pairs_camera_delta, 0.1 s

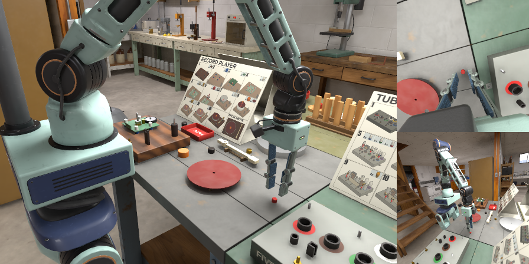R 207 136 764, -1 91 40, 61 33 -72, 30. Base. Camera 487, 0 -92 -40

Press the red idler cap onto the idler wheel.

position x=+0 y=+0 z=+0 rotation rx=-0.1 ry=+0.0 rz=-0.1 | base forward=+0 left=+0 turn_left=+0.0
